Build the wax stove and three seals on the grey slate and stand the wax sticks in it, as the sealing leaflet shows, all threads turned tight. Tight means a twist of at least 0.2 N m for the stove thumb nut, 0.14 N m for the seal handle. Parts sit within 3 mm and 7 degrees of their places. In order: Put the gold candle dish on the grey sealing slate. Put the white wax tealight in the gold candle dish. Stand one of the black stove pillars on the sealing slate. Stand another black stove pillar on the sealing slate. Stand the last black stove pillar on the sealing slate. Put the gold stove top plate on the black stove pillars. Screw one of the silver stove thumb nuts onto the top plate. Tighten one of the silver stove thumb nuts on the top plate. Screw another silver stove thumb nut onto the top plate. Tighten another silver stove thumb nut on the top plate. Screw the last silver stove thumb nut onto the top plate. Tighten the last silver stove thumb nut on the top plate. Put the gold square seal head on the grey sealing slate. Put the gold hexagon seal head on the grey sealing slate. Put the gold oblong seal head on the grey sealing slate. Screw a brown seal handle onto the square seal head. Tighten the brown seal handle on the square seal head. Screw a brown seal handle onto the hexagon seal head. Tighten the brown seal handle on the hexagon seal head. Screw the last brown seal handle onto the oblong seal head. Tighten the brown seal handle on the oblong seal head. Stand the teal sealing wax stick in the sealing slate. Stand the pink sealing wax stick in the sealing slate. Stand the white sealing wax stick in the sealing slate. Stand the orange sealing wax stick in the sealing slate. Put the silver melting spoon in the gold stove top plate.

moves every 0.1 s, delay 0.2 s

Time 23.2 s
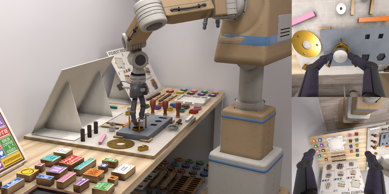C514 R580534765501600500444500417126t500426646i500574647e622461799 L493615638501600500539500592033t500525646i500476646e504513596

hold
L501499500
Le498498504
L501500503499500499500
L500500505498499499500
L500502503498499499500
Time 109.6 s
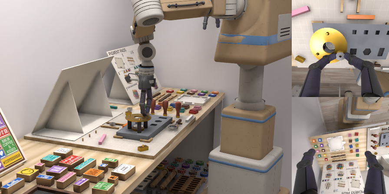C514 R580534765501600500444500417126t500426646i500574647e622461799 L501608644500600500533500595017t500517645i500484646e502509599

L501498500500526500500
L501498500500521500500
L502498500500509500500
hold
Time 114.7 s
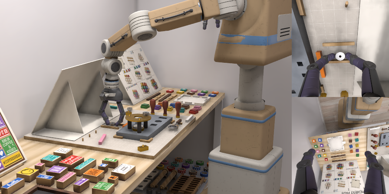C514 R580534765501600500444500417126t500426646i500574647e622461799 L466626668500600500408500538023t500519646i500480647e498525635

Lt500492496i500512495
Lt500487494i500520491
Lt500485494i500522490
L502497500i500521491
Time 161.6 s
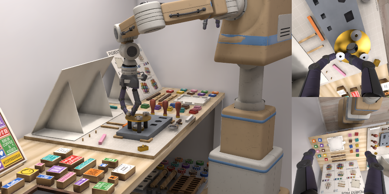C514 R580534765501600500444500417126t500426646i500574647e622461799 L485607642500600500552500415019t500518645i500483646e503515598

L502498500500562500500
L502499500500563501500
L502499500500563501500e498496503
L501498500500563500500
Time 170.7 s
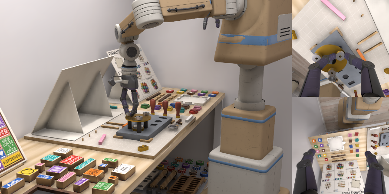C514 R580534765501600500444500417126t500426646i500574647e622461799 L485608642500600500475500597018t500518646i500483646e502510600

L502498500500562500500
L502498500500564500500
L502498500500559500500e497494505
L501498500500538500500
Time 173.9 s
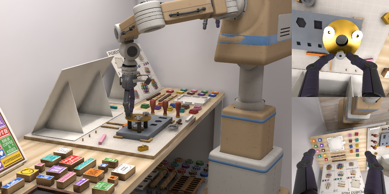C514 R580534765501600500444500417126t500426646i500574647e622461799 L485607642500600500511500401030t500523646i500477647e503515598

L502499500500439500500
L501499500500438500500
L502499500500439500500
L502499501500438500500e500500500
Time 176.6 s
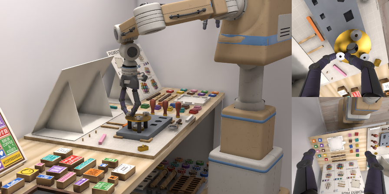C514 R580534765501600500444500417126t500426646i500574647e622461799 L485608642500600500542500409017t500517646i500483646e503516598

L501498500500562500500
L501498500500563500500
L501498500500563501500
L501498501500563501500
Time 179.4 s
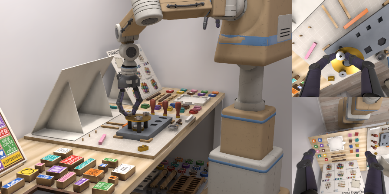C514 R580534765501600500444500417126t500426646i500574647e622462799 L485608642500600500580500559022t500519646i500481647e502509600

L501498500500443500500t500502500e498501504
L501498500500441500500
L502497500500440500500i500499500
L502498500500441500500
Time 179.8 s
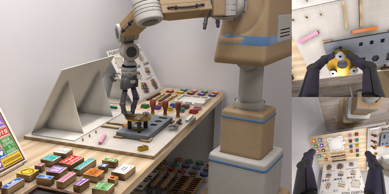C514 R580534765501600500444500417126t500426646i500574647e622461799 L485607642500600500519500598029t500523646i500478647e502509600

L501498500500441500500t500501500
L501499500500440500500
L501498501500441500500
L502498501500440500500
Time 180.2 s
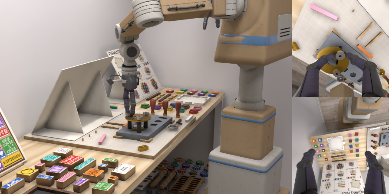C514 R580534765501600500444500417126t500426646i500574647e622461799 L485607642500600501439500580030t500524646i500477647e502511599

L502498500499440500500e499500502
L502499500499441500500
L501498501500440500500
L501499500500440500500
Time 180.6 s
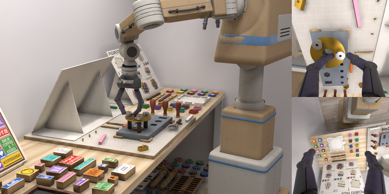C514 R580534765501600500444500417126t500426646i500574647e622462799 L485607642500600500400500508030t500524646i500477647e502512599

L501498500500441500500
L502499500500441500500
L502499500500440500500
L501499500500440500500e499502503
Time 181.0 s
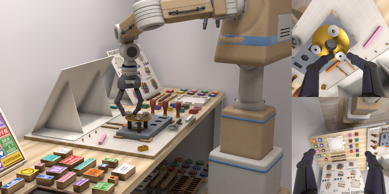C514 R580534765501600500444500417126t500426646i500574647e622462799 L485607642500600500428500430030t500524646i500477647e503514598

L501499500500441500500
L501499501500444500500
L502499500500463500500
hold
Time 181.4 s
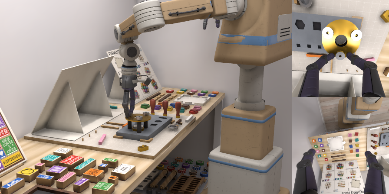C514 R580534765501600500444500417126t500426646i500574647e622461799 L485608642500600500504500400030t500524646i500477647e503515598

hold
L501498501500500500500
hold
Lt500495500i500505500
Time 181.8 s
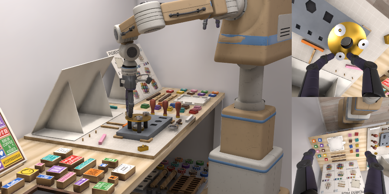C514 R580534765501600500444500417126t500426646i500574647e622461799 L485608642500600500516500401030t500524646i500477647e503516598

hold
Lt500495500i500505500
Lt500499500i500505500
Lt500497499i500505499
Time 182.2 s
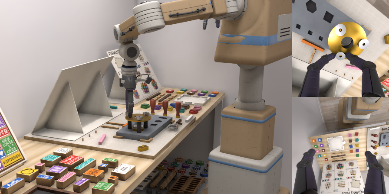C514 R580534765501600500444500417126t500426646i500574647e622461799 L485608642500600500516500401022t500520646i500481647e503516598

Lt500491497i500513495
Lt500485494i500520491
Lt500484493i500522490
L502498500500503500500t500484493i500522490
L502498500500520500500t500484494
L502498500500538501500
L502498500500549501500
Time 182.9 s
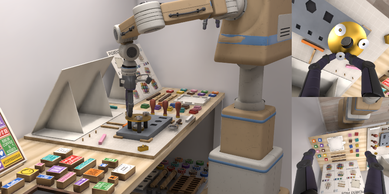C514 R580534765501600500444500417126t500426646i500574647e622461799 L485608642500600500512500401019t500518646i500483646e503516598

L501498500500550500500e498496503
L501498500500551500500
L501498501500551500500
L501498501500551500500
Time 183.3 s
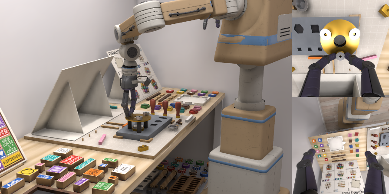C514 R580534765501600500444500417126t500426646i500574647e622461799 L485608642500600500448500415018t500518646i500483646e503514598

L501498500500551500500
L502498500500551500500e498496503
L502498500500548501500
L501498500500531501500
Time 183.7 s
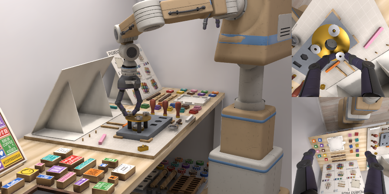C514 R580534765501600500444500417126t500426646i500574647e622461799 L485608642500600500405501470018t500518646i500483646e503513599

L501498500500512500500
hold
hold
L501498500500522501500t500483493i500526488
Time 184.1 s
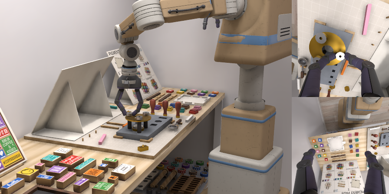C514 R580534765501600500444500417126t500426646i500574647e622461799 L485608642500600500400500507018t500518646i500483646e503513599

L501498500500544501500t500478489i500533482
L501498500500555500500t500477489i500534481
L501498501500556500500t500477489i500535481e497496505
L502498501500556500500
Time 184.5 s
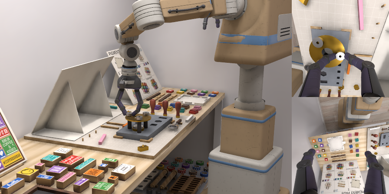C514 R580534765501600500444500417126t500426646i500574647e622461799 L485608642500600500416500554017t500517645i500483646e502513599

L502497501500556500500
L502497500500556500500
L501498500500553500500
L501498500500535500500
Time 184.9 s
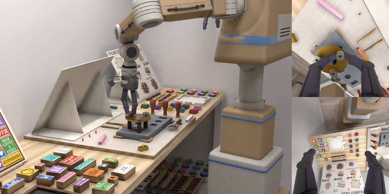C514 R580534765501600500444500417126t500426646i500574647e622461799 L485608642500600500478500598017t500517645i500484646e502511600

L502498500501514500500
L502498500501503501500
hold
hold
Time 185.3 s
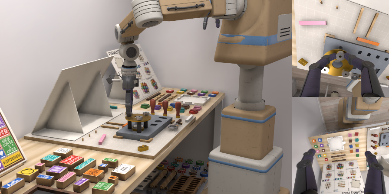C514 R580534765501600500444500417126t500426646i500574647e622461799 L485608642500600500509500600017t500517645i500484646e502511599

L501498501500520500500e497494505
L501498501500536500500
L501497500500529500500
L502498500500513500500
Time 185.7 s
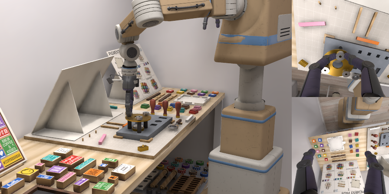C514 R580534765501600500444500417126t500426646i500574647e622462799 L485608642500600500533500595017t500517645i500484646e502509600

hold
hold
L502498500500511500500
L502498500500519500500
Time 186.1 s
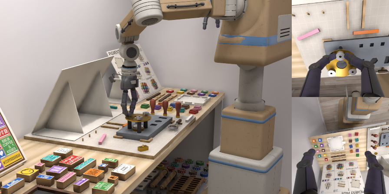C514 R580534765501600500444500417126t500426646i500574647e622462799 L485608642500600500543500590017t500517645i500483646e502509600

L502498500500516500500
hold
hold
L501498501
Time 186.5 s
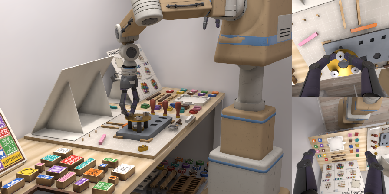C514 R580534765501600500444500417126t500426646i500574647e622462799 L485608642500600500558499582017t500517645i500483646e502509600

L501498501500503500500
L501498500500511500500
L501498500500519501500
L501498500500515501500
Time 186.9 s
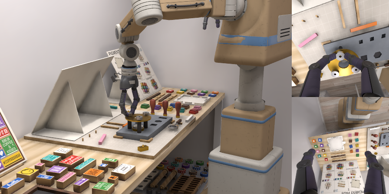C514 R580534765501600500444500417126t500426646i500574647e622462799 L485608642500600500562499578017t500517645i500483646e502509600

L502498500500507500500
hold
hold
L501498500500502500500t500482492i500527487
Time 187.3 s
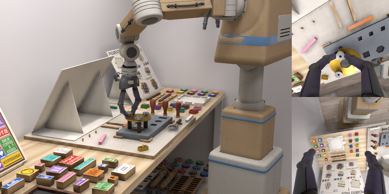C514 R580534765501600500444500417126t500426646i500574647e622462799 L485608642500600500571500570017t500517645i500483646e502509600

L501497500500504500500t500494498i500510497
Lt500501500i500499500
L502496501t500503500i500497500
L502490501500500500500t500504500i500495500
L502484501500498500500t500507500i500492500
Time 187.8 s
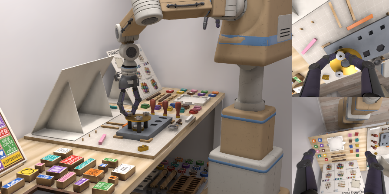C514 R580534765501600500444500417126t500426646i500574647e622462799 L485607642500600500573500568023t500520646i500481647e502508600

L502482502500496500500
L503484505500493500500i500496500
L505489514500483500500t500501500
L508495524499471500500
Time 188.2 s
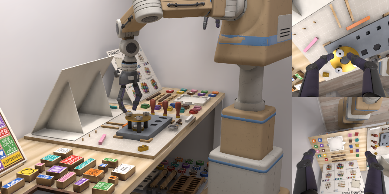C514 R580534765501600500444500417126t500426646i500574647e622462799 L485602643500600501570499572036t500527646i500474647e502506599

L511502533499460500500
L512506538500453500500
L513507541500450500500
L514507541500449500500
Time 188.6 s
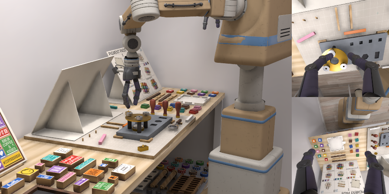C514 R580534766501600500444500417126t500426646i500574647e622462799 L489602655500600500525500597036t500527646i500474647e498508609

L514507542500448501500e494511540
L514508542500449501500e496511542
L513508541500449500500e499512540
L513508540501449500500e501512540
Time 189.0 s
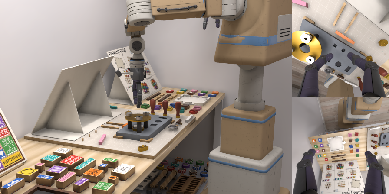C514 R580534765501600500444500417126t500426646i500574647e622461799 L494606673500600500454500589036t500527646i500474647e496513626

L513507541501449501500e503506541
L514508540500450501500
L513508539500452500500
L511509534500457500500
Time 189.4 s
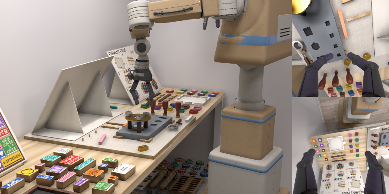C514 R580534766501600500444500417126t500426646i500574647e622461799 L499610689500600500407500537036t500527646i500474647e497517642

L509510526501465500500
L507510518501475501500
L504511510501486501500
L502512504
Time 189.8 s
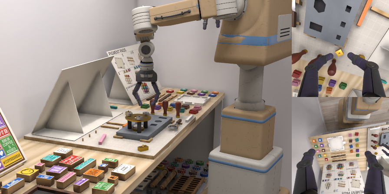C514 R580534766501600500444500417126t500426646i500574647e622461799 L502614700501600500400501490036t500527646i500474647e501523653

L501510500500499500500
L501507499
L501503499
hold
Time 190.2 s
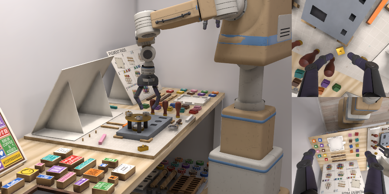C514 R580534766501600500444500417126t500426646i500574647e622461799 L503618702500600500402500482036t500527646i500474647e503526655

hold
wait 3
L500499498
hold
hold
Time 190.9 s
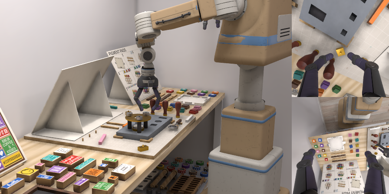C514 R580534766501600500444500417126t500426646i500574647e622461799 L503619702500600500402500482036t500527646i500474647e503526655

hold
L501503499
L501507499
L501511499500499500500
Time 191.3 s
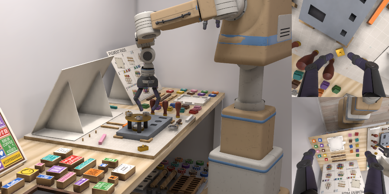C514 R580534766501600500444500417126t500426646i500574647e622461799 L503620702500600500402500482036t500527646i500474647e503526655

L501511500
L501508500
L501504500
hold
